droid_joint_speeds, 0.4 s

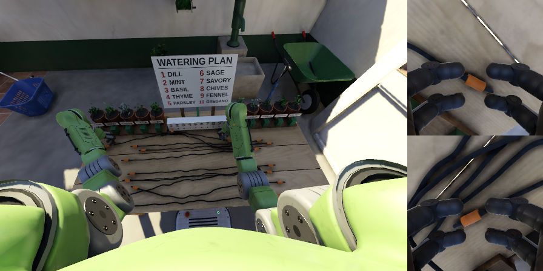R joints -3 -5 43 71 125 141 82, 499 -172 30, 0 -1 -100, 69 73 -1, 20, tips 18 -18 131, 18 18 131, -18 18 131, -18 -18 131. L joints 39 28 23 48 137 124 53, 500 539 28, 0 0 -100, -70 71 0, 20, tips 19 18 131, 18 -18 131, -18 -18 131, -18 18 131. Torso joints 706. Base. Camera 103 -2 738, 53 -3 -85, -6 -100 0

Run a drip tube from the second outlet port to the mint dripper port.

[0.00, 0.08, -0.14, 0.08, -0.02, 0.05, 0.63, 0.84, 0.000, 0.000, 0.000, 0.000, 0.000, 0.000, 0.000, 0.000, 0.000, 0.000, 0.000, 0.000, -0.01, 0.05, -0.09, 0.04, 0.00, 0.03, 0.64, 0.84, 0.000, 0.000, 0.000, 0.000, 0.000, 0.000, 0.000, 0.000, 0.000, 0.000, 0.000, 0.000, 0.000, 0.000, 0.000, 0.000]
